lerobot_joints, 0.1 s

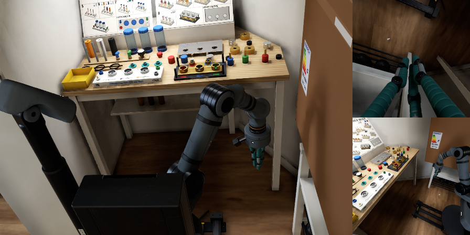R joints 20 25 30 105 -14 51 -31, 464 -315 589, 0 -1 -100, 46 89 -1, 11. Torso joints 418. Base. Camera -534 -233 1632, 78 18 -60, 11 -98 -15
{"j1.pos": 20.1, "j2.pos": 25.2, "j3.pos": 30.3, "j4.pos": 105.4, "j5.pos": -13.9, "j6.pos": 51.1, "j7.pos": -30.9, "grip.pos": 9, "t1.pos": 418.5, "forward.pos": 0.0, "left.pos": 0.0, "turn_left.pos": 0.0}

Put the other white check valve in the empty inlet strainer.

{"j1.pos": 20.2, "j2.pos": 25.0, "j3.pos": 29.7, "j4.pos": 105.1, "j5.pos": -14.1, "j6.pos": 52.1, "j7.pos": -31.1, "grip.pos": 9, "t1.pos": 392.8, "forward.pos": 0.2, "left.pos": 0.0, "turn_left.pos": 0.0}
